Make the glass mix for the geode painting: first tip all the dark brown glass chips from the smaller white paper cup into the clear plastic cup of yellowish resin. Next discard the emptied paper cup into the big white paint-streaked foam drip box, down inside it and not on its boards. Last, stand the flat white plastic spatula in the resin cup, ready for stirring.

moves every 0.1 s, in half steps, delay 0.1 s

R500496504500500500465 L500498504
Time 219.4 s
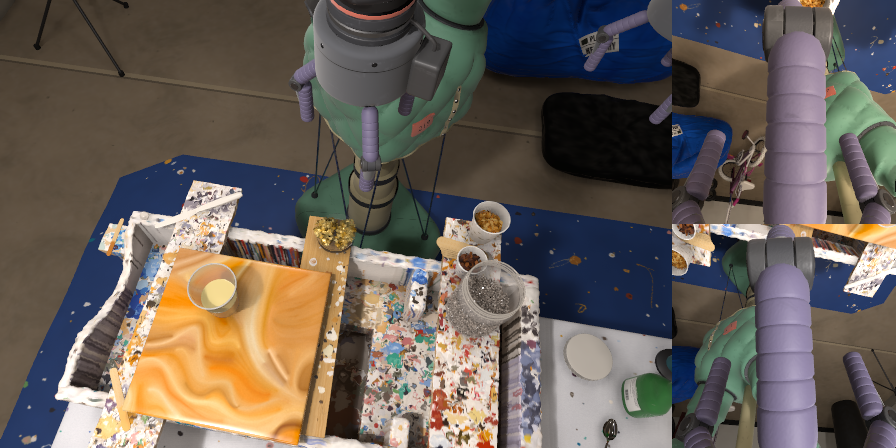C563 R507594323500600500418500443102e480549405 L593608355500600500418500442102e597554442

R510512508497494499500
R526538512495484496500
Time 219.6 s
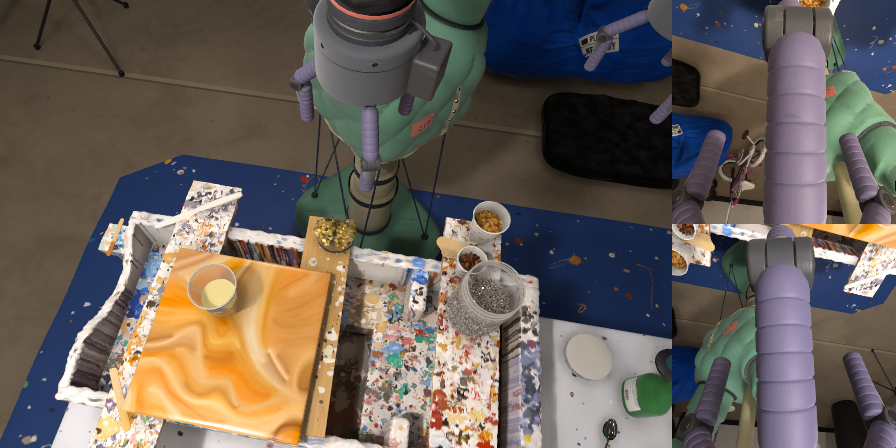C563 R507594323500600500418500442102e480549405 L593608355500600500418500442102e597554442

R548574520491472494500
R566602527487462491500 L500496504
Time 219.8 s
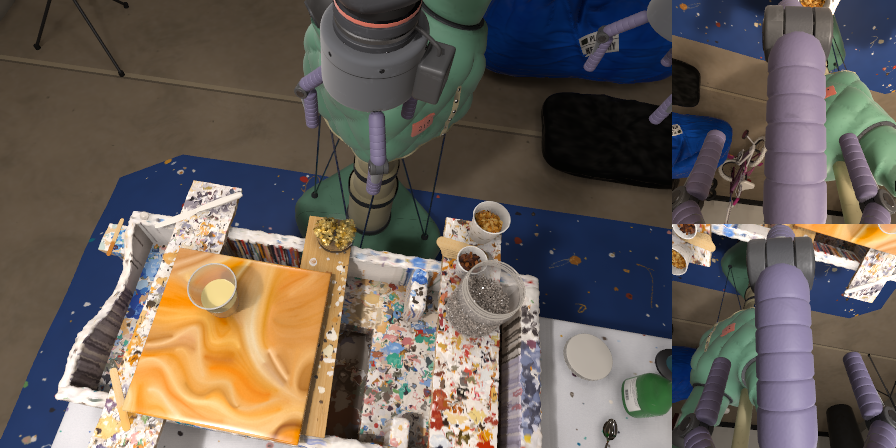C563 R509598324501600498421500438102e479549406 L593608355500600501418500442102e597554442

R579622533485454491500
R585630534485450491500
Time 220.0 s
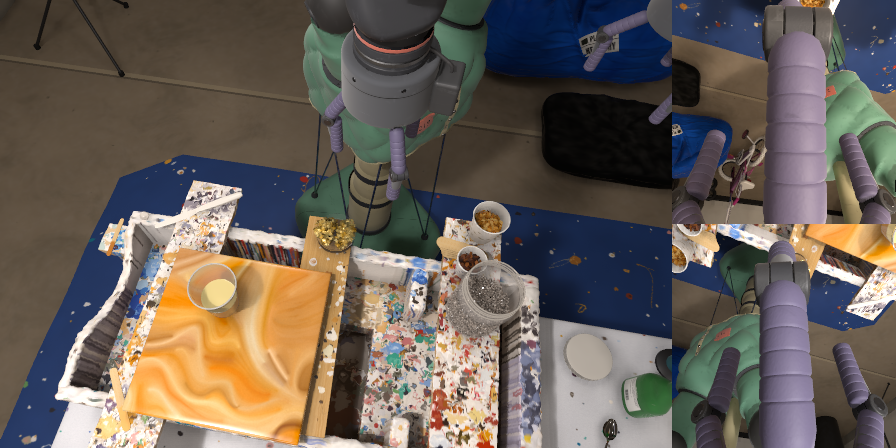C563 R515607326504600495429499430076e478549409 L593608355500600501418500442102e597554442

R586634536484448489500
R587634533485448488500
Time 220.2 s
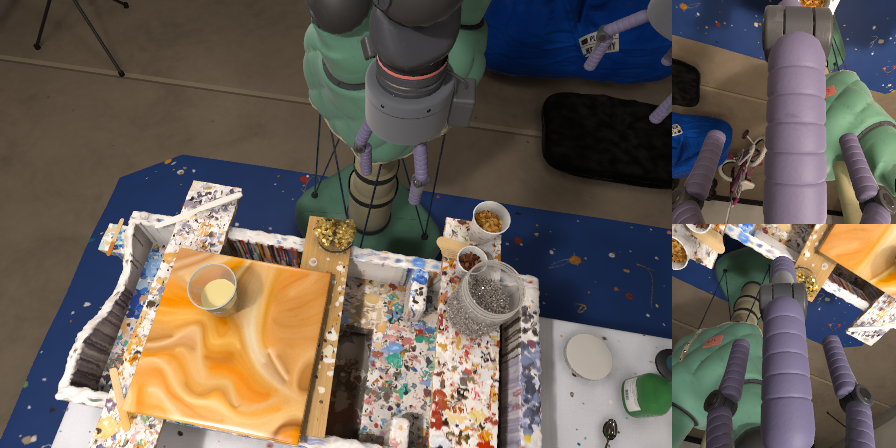C563 R522619328507599492440498420067e477549411 L593608355500600501418500442102e597554442

R585634534485448488500
R585634534484448489500
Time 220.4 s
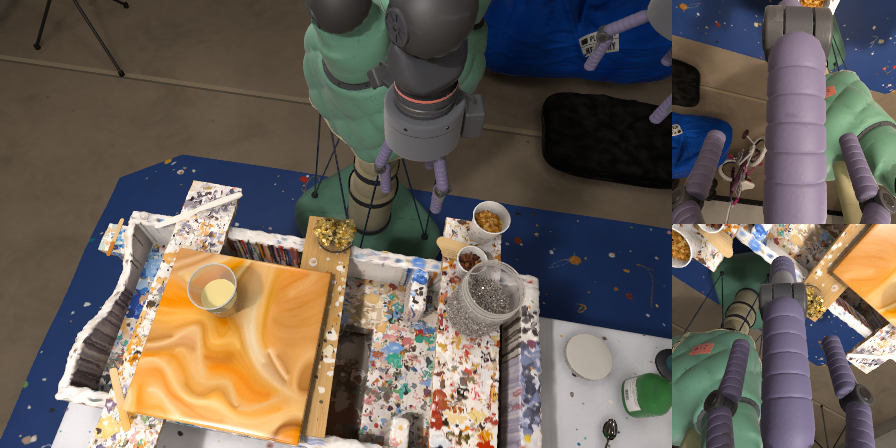C563 R529631331512599489453496412067e478550411 L593608355500600501418500442102e597554442

R586634536483448487500
R588634535483448487500
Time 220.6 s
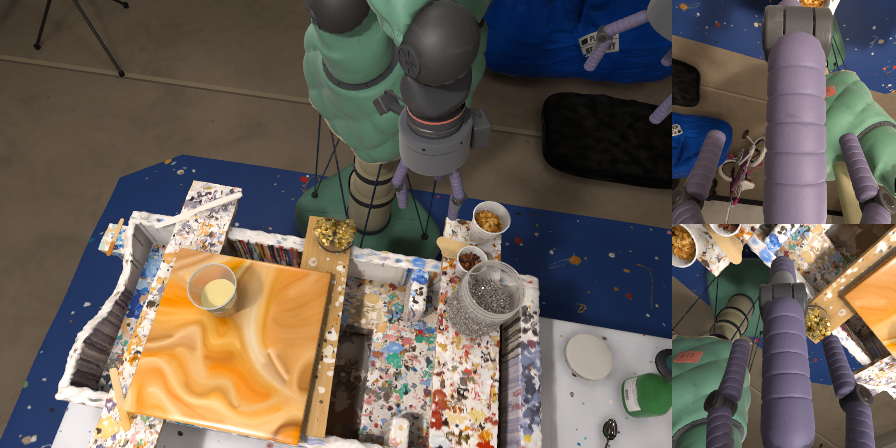C563 R536642333516598487466493406067e479551409 L593608355500600501418500442102e597554442

R587636533484450489500
R585638530484452489500
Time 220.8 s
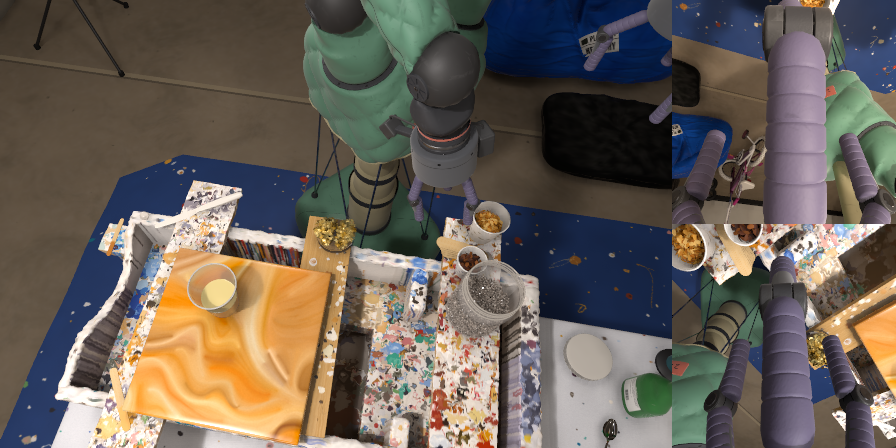C563 R544654336522597485481490402067e481552406 L593608355500600501418500442102e597554442

R578640522487460491500
R570642510490472492500
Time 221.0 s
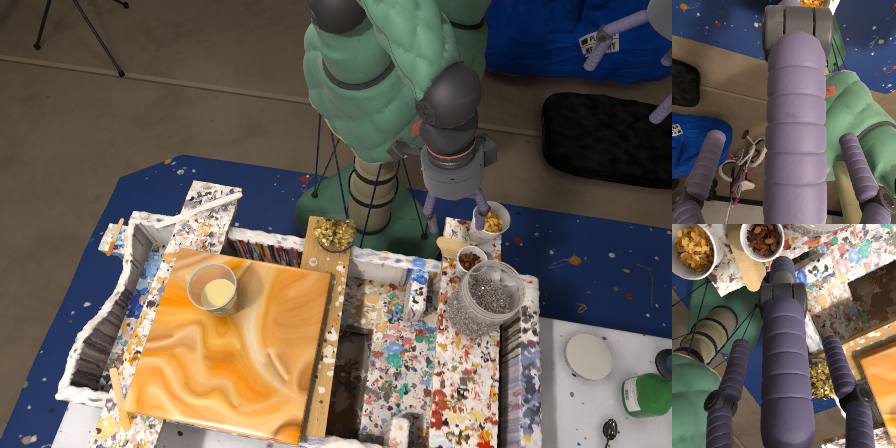C563 R551666338526595485494486401067e485554400 L593608355500600500418500442102e597554442

R557626500494484494500
R542604495
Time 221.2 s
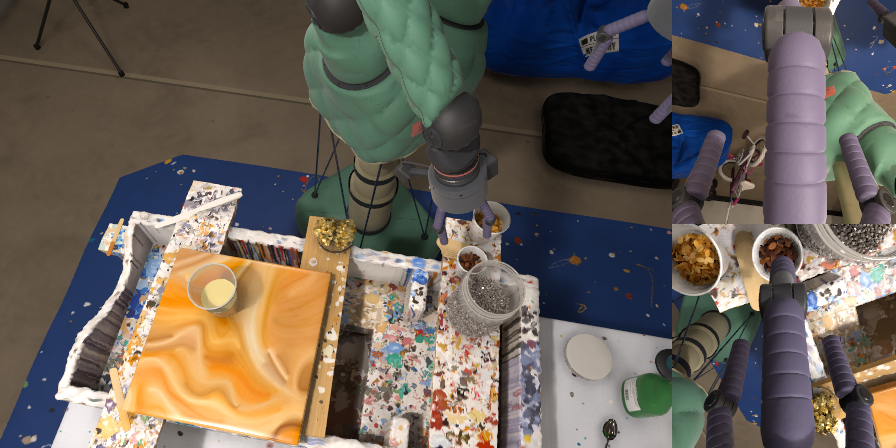C563 R555675339529595485500484401067e491558392 L593608355500600500418500442102e597554442

R526568496
R512534497
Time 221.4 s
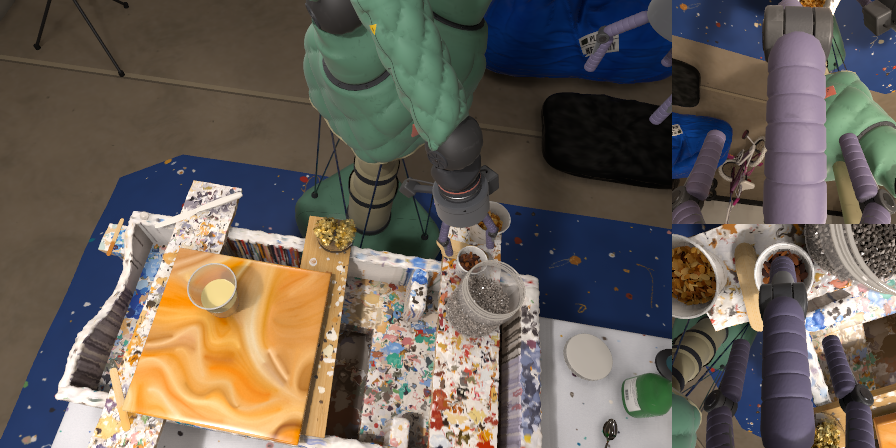C563 R560687338530594485503483401067e496563385 L594608355500600501418500442102e597554442

R504510500
hold
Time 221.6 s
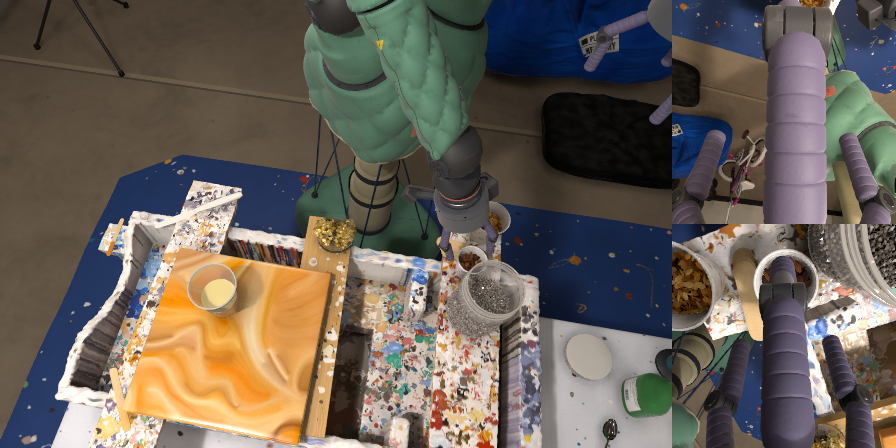C563 R561690338531594485503483401067e498565383 L593608355500600501418500442102e597554442

hold
hold
hold
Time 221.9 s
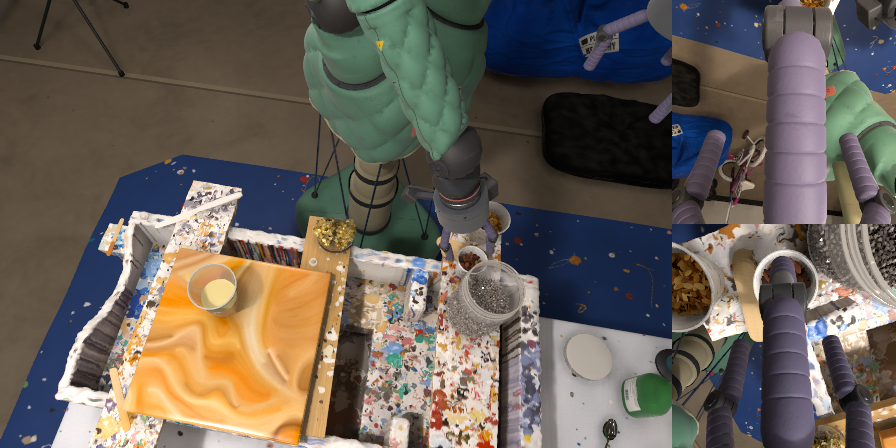C563 R561690338531594485503483402067e498566382 L593608355500600500418500442102e597554442

hold
R500494504
hold
R500494504
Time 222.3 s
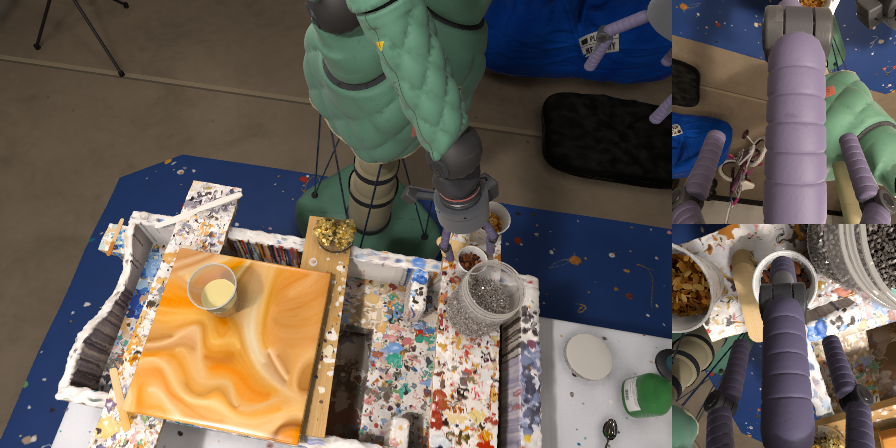C563 R561690338531594485503483402067e498566382 L593608355500600501418500442102e597554442

hold
hold
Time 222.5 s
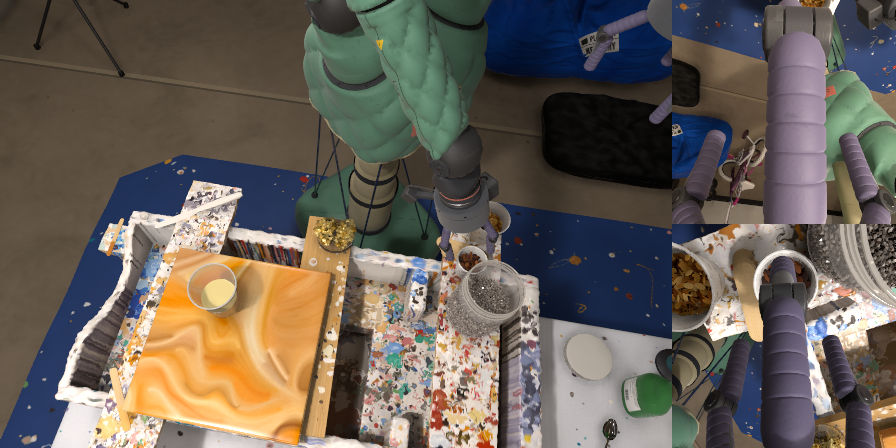C563 R561690338531594484503483402067e498565383 L593608355500600500418500442102e597554442

R508518497
R516540492
R524558490
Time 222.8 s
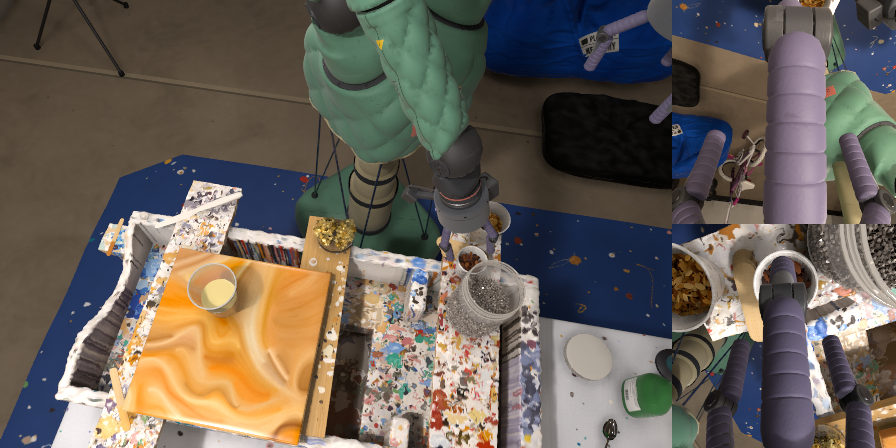C563 R561690337531594484503483402067e498566382 L593608355500600500418500442102e597554442

R524562490
R521558492
